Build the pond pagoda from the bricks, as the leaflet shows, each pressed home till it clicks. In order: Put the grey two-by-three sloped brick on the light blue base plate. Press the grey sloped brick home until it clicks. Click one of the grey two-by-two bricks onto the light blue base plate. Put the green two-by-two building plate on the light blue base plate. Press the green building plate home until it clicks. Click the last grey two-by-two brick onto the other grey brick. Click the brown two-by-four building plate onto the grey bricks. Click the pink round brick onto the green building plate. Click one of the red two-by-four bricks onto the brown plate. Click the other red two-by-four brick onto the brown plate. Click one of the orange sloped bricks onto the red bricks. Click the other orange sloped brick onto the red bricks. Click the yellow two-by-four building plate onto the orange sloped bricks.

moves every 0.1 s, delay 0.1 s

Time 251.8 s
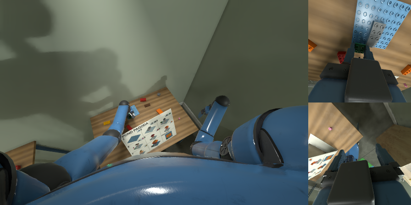C558 R601689332500600500599500489094e560649266 L439733351501600500583500555031e443640280

L493512501
L498510501
L500506500
hold
hold
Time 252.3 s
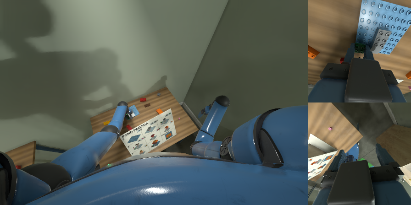C558 R601689331500600500599500489094e560649265 L436737352500600499585500553031e441637284

L500500500
hold
hold
hold
hold
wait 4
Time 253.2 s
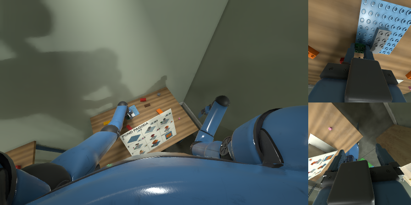C558 R601689332500600500599500489094e560649266 L436737352500600500585500553031e441637285

hold
L500500501
L500501501
hold
L500501500
hold
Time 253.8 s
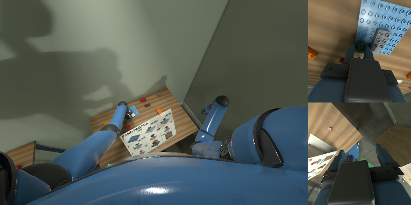C558 R601689332500600500599500489094e560649266 L436738352500600500585500553031e441636285

L500501500
L500501500
L500502500
hold
hold
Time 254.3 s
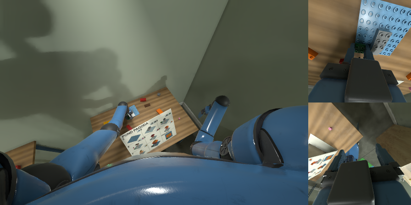C558 R601689332500600500599500489094e560649266 L436739352500600499585500553031e441635287

hold
hold
hold
hold
L500501499500500500514
L500501499500500500507
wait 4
L500499500
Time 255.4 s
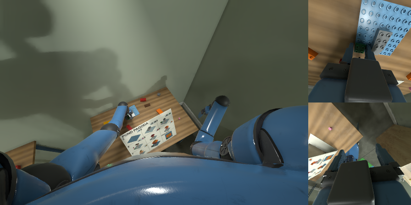C558 R601689332500600500599500489094e560649266 L436739352500600500585500553037e441635287

L500496501
L500492501
L500490501
L500492500
hold
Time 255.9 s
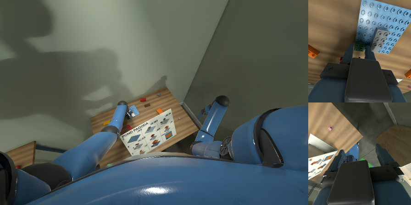C558 R601689332500600500599500489094e560649266 L436736352500600500585500553038e441637284

hold
L500500500500500500470
hold
hold
hold
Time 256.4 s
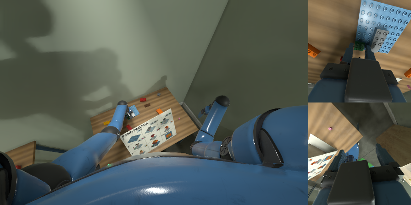C558 R601689332500600500599500489094e560649265 L436735352500600500585500553038e441638283

hold
hold
hold
hold
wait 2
L499502500
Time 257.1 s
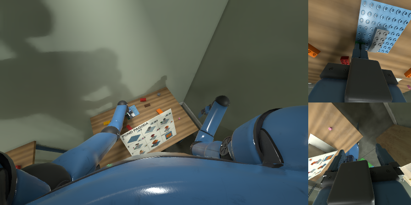C558 R601689332500600500599500489094e560649266 L436735352500600500585500553005e441638283

L499504500
L500505500
L500505501
L500506500
L500508499
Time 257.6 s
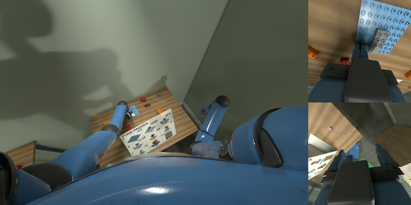C558 R601689332500600500599500489094e560649266 L436737353500600500585500553005e441636286

L500509500
L500510500
hold
L499511499
hold
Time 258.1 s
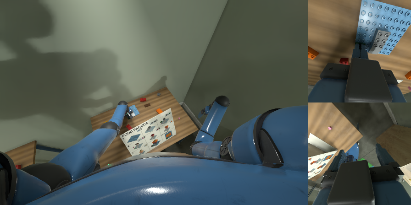C558 R601689332500600500599500489094e560650267 L436737355500600500585500553005e440634290

hold
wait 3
L500507499
L500502499
L500491499
L499478498500500500513
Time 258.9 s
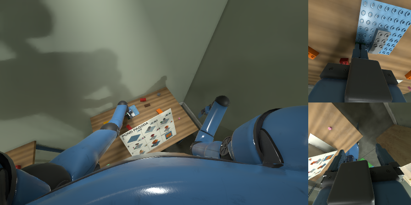C558 R601689332500600500599500489094e560649266 L436737353500600500585500553005e441635287

L496467496
L492461494500500500535
L488461493
L485464493500500500540
L485469494500500500540
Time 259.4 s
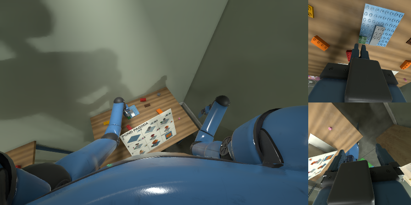C558 R601689332500600500599500489094e560649266 L433720352500600500585500553016e440642275

L487474494499500500540
L492482495499500500539
L495488497
hold
hold
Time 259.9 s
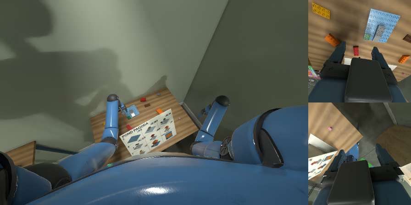C558 R601689332500600500599500489094e560649266 L427708348501600500585500553084e439644270

L500500500
hold
hold
B500498505
B499495513
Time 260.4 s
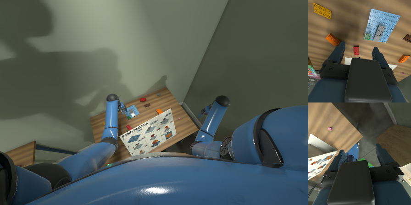C558 R601689331500600500599500489094e560649265 L427708348500600499585500553084e439644270

B497492522
B496489531
B496486540
B496483548
B495480555
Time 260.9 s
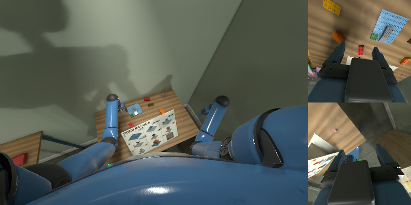C558 R601689332500600500599500489094e561649266 L427707348500600499585500553084e439644270

B495477562
B494475567
B494474572
B494473576
B494472578
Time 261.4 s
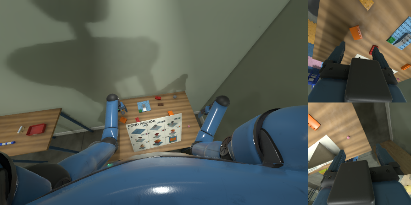C558 R601689332500600500599500489094e560649266 L427708348500600499585500553084e439644270

B493471580
B493471581
B493471579
B493472577
B494473575
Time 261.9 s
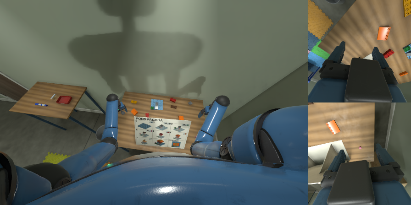C558 R601689332500600500599500489094e561649267 L427708348501600500585500553084e439644268

B494474571
B494476566
B495479560
B496481553
B496484546
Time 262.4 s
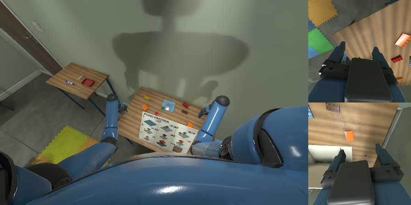C558 R601689332500600500599500489094e560649266 L427707348500600500585500553084e439644270

B496487538
B497490529
B498493520
B499496510
hold
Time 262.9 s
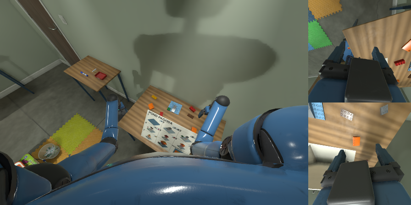C558 R601689332500600500599500489094e560649266 L427707348500600500585500553084e439644270

hold
hold
R502501501500500500494
R505503501500499500488
R509506503
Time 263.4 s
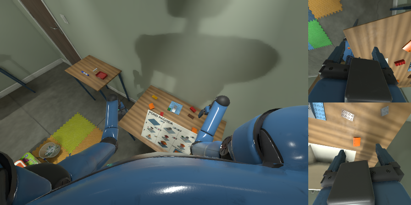C558 R602689332500600500599500489094e561649266 L427708348501600499585500553084e439644270

R513508506500498500482
R518512508500497500500
R522515509500497500493
R526518511500497500500
R529519512500496499494
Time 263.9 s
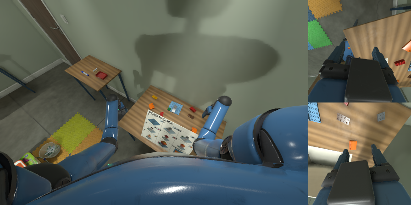C558 R608694335500600500600500492070e565648270 L427708348500600500585500553084e439644270

R530520512501496499500
R530520512501496500494
R530520512500496500500
R529520512500496499494
R527518511501496499500
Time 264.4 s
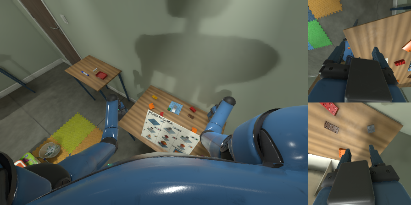C558 R626706342499600500600501500057e576643280 L427707348500600500585500553084e439644270

R524515510501497499500
R519512508500497500500
R515510506500498500500
R510507504
R506504502500499499503
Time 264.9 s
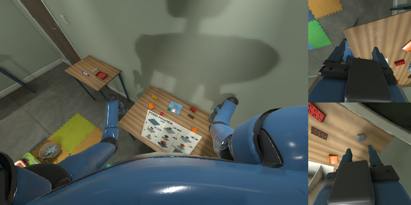C558 R638715347499600500600501506051e587634290 L427708348500600500585500553084e439644270

hold
hold
R500499500501500500496
hold
R500500500500500500500
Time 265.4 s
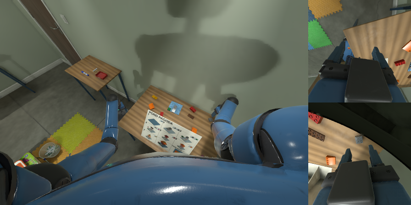C558 R640716347500600500600500507054e588633291 L427708348500600499585500553084e439644270

R500500500500500500506
hold
hold
R500500500
R500505500e500504501 L500505500e500505500
R500513500e500513501 L500513500e500513500
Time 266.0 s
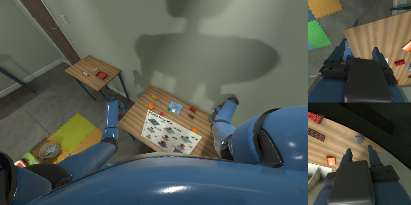C558 R640716347500600500600500507050e588633291 L427708348500600499585500553084e439644270

R500520500e500519501 L500520500e500520500
R500523500e501520501 L500523500e500521500
R500523500e501519502 L500523500e500520500
R500519500e500519501 L500520500e500520500
R500512500e498520499 L500512499e500519499
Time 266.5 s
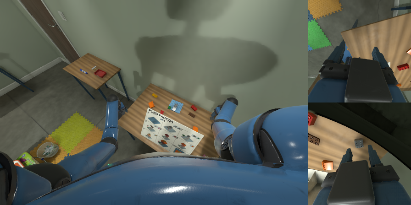C558 R640717347500600500600500507050e589632291 L427709348500600499585500553084e439644270

hold
L500500500
hold
hold
hold
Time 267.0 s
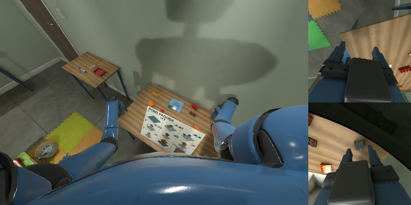C558 R640716348500600500600500507050e588633291 L427708348500600499585500553084e439644270

hold
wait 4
R500503500
R499506500500501500500
R499511499500502500500
R499516499500502500500
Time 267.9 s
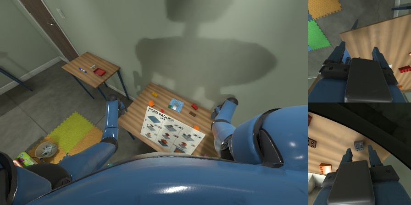C558 R639717347500600500600500506050e588632291 L427708348500600500585500553084e439644270

R499518500
R500517500
R500512500
R500507500
hold
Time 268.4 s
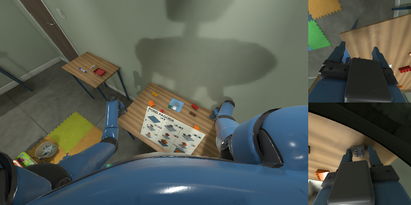C558 R639725347500600500600500505050e592628296 L427708348500600500585500553084e439644270

R500500500
hold
R500500499500501500468
hold
hold
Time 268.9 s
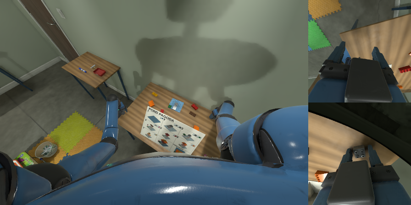C558 R639727347500600500600500504050e593627296 L427708348500600500585500553084e439644270

hold
hold
hold
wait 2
R500496501
R500492501
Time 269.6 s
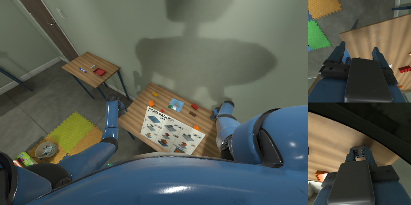C558 R639727347500600500600500504031e593627296 L427708348500600499585500553084e439644270

R499486500
R497481500
R490478505500501500500
R480479512500504500500
R470487519499506500500
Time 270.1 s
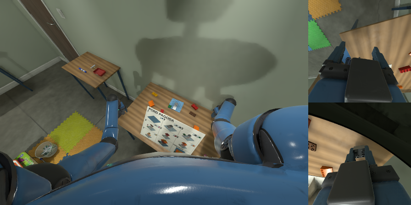C558 R638720348500600501600500504031e587633292 L427708348500600499585500553084e439644270

R462495524499507500500
R459499526500508500500
R459499526501509501500
R458498525500509501500
R458498524500508500500
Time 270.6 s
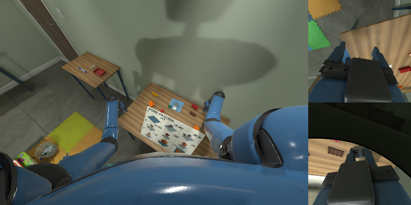C558 R618715361500600500599500489031e578635294 L427708348500600499585500553084e439644270

R457499522500508500500
R456499521501508501500
R455499519501508501500
R454499516500508500500
R453498513500508500500
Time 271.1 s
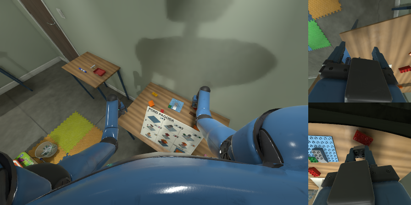C558 R594714373500600500596500474031e568635300 L427708348500600499585500553084e439644270

R453498511500508501500
R453499510500508501500
R454499510500507500500
R458500509500506500500
R463501508500506501500
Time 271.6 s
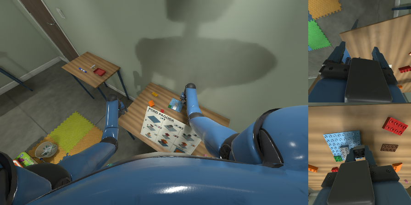C558 R568714380501600500591499459031e558635303 L427708348500600499585500553084e439644270

R474506506500505501500
R484511504
R493511501
R498507500501500500500
hold
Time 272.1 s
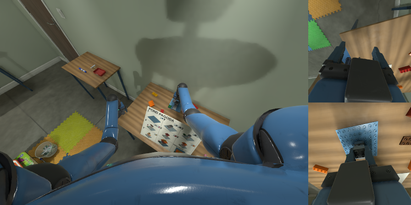C558 R555718382500600499589500453031e553631307 L427708348500600499585500553084e439644270

R501501499
R501500500
hold
hold
hold
hold
